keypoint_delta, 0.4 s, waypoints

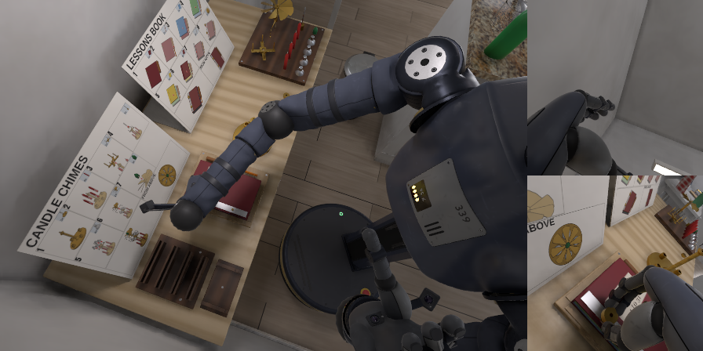R -147 844 262, 0 100 0, 6 0 100, 14, tips 14 31 124, 24 61 125, 6 60 124, -10 43 56, -22 42 51. L 143 278 11, -30 -70 65, -11 70 70, 96, tips 15 12 123, 21 -106 124, 4 -106 125, -13 -107 122, -28 -104 102. Camera 898, 5 93 37, 100 -6 0

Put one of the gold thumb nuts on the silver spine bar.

R499500500492500517509500484t501504499i499498499m500499499r500500500l501499501 L501500501497499500499499500
